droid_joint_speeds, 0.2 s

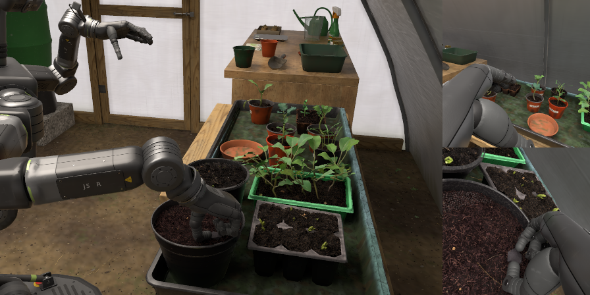R joints 95 117 -81 94 102 -57 -15, 307 -664 114, 2 0 -100, 99 -17 2, 8, tips 18 30 106, 18 62 108, 6 44 72, -10 40 64, -22 39 58. L joints 76 37 -27 130 -124 78 -102, 469 60 347, 27 -75 -60, -91 -1 -41, 96, tips 15 12 123, 21 -106 124, 4 -106 125, -13 -107 122, -28 -104 102. Torso joints 180. Camera -77 -1222 617, 52 75 -41, 83 -56 2

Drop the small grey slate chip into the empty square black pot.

[0.00, 0.00, 0.01, -0.01, 0.00, -0.01, 0.00, 0.96, 0.000, 0.000, 0.000, -0.002, -0.005, -0.004, 0.000, 0.000, -0.009, 0.000, 0.000, -0.009, 0.002, 0.003, -0.005, 0.00, 0.00, 0.00, 0.00, 0.00, 0.00, 0.00, 0.00, 0.000, 0.000, 0.000, 0.000, 0.000, 0.000, 0.000, 0.000, 0.000, 0.000, 0.000, 0.000, 0.000, 0.000, 0.000, 0.000]
